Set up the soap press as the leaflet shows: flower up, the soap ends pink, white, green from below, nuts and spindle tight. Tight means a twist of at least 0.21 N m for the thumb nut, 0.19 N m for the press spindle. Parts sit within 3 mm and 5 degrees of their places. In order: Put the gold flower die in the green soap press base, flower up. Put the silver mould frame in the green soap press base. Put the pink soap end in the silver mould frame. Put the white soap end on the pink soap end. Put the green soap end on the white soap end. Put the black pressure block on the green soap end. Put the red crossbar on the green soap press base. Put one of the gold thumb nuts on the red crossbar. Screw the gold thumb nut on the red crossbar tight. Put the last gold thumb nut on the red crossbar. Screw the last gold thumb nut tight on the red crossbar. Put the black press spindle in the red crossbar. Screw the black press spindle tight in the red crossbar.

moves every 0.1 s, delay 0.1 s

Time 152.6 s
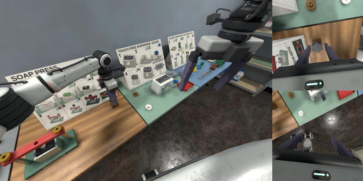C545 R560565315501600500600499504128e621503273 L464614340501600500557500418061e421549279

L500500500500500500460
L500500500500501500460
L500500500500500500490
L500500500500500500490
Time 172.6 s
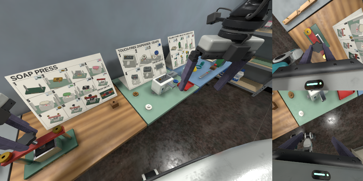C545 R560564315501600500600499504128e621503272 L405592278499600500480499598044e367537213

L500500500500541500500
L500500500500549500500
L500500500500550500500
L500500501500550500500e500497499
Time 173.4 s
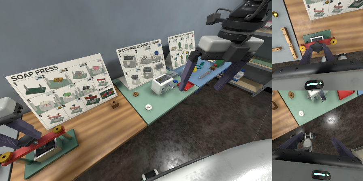C545 R560564315501600500600499504128e621503273 L407592277500600501593499538044e367538212

L501500501500550500500
L501499501500551500500
L501499501500551500500
L501499501500551500500e501498502
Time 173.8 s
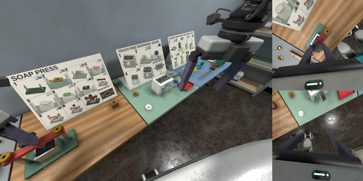C545 R560564315501600500600499504128e621503273 L407592275501600501593499463044e367539213

L501499501500551500500
L502499501500551500500
L502500501500551500500
L502499501500551500500
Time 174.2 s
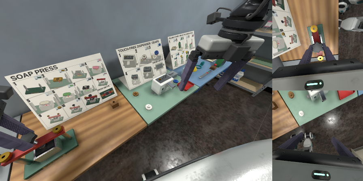C545 R560564315501600500600499504128e621503272 L406592275501600500540499408044e368539213

L502499500500550500500e500498500
L502500500500550500500
L502500500500551500500
L502500500500551500500
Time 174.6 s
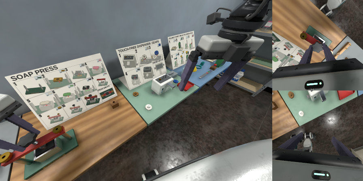C545 R560564315501600500600499504128e621503272 L405592275501600499465499406044e367539213

L502500500500551500500
L502500499500551500500
L502500499500551500500
L502500499500551500500e500498500
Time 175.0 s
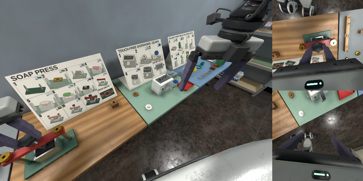C545 R560564315501600500600499504128e621503272 L404593276500600499409499458044e368540214

L502500499500549500500
L502500499500540500500
L501500499500529500515
L501500499500516500500
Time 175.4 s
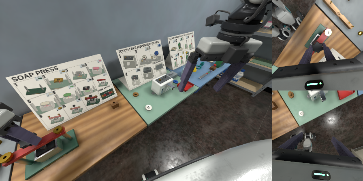C545 R560565315501600500600499504128e621503273 L404594277499600499403499522044e367541214

hold
L501500499500501500500
hold
L500500500
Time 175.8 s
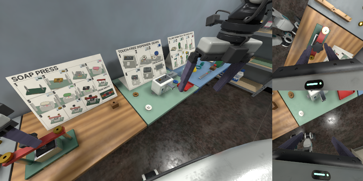C545 R560565315501600500600499504128e621503273 L404593277499600499405499532059e367541214

hold
hold
L500500500500478500500
L500500500500457500500
L500500500500450499500
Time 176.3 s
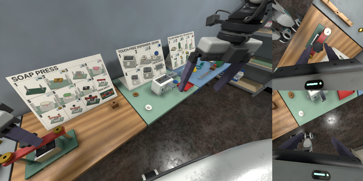C545 R560565315501600500600499504128e621503273 L404593276499600499400499500059e367541214

Re499500500 L500499500500450499500e500496499
L500499500500449500500
L500500500500449500500
L500501500500450500500
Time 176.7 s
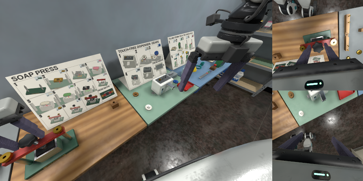C545 R560565315501600500600499504128e621503272 L404593275501600499429500430059e367540213

L500500500500450500500
L500500500500449500500
Re499500500 L500500500499449500500e500497500
L500500500499450500500
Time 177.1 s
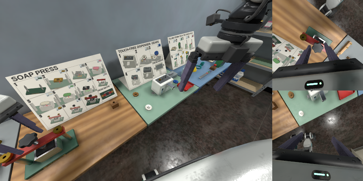C545 R560565315501600500600499504128e621503272 L406593274501600500498500400059e367540213

L500499501500450500500
L500500500500449500500
L500500500500449500500
L500500500500450500500e501496499
